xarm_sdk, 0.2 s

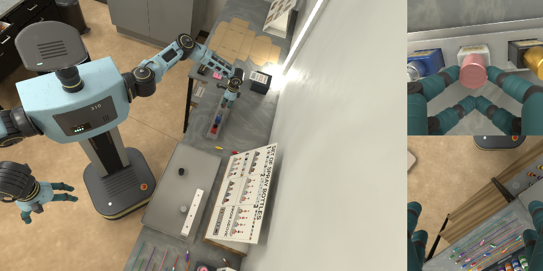R 357 -202 399, 0 0 -100, 0 100 0, 112, tips 19 -66 131, 19 66 131, -19 66 131, -19 -66 131. L 122 698 100, 1 -2 -100, -55 84 -2, 22, tips 19 17 131, 19 -21 131, -19 -5 127, -19 6 127. Base. Camera 711 15 1198, -37 35 -86, 51 85 13
right.set_servo_cartesian([356.9, -202.2, 399.3, 180.0, -0.1, -179.9])
right.set_gripper_position(850)
right.move_thumb(18.6, -65.8, 131.2)
right.move_index(18.6, 65.7, 131.2)
right.move_middle(-18.6, 65.7, 131.2)
right.move_ring(-18.6, -65.7, 131.2)
left.set_servo_cartesian([121.7, 697.5, 100.3, -178.7, -0.2, -146.7])
left.set_gripper_position(169)
left.move_thumb(18.7, 17.1, 130.6)
left.move_index(18.6, -21.3, 131.5)
left.move_middle(-18.6, -5.0, 126.9)
left.move_ring(-18.6, 5.9, 126.7)
base.move(0.0, 0.0, 0.0)

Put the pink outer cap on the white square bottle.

right.set_servo_cartesian([356.8, -202.7, 398.8, 180.0, 0.0, -179.9])
left.set_servo_cartesian([121.6, 696.8, 92.1, -178.8, -0.2, -146.7])
left.set_gripper_position(56)
left.move_thumb(18.7, -0.1, 123.6)
left.move_index(18.6, 8.8, 117.7)
left.move_middle(-18.6, 7.7, 119.8)
left.move_ring(-18.6, -6.1, 119.7)
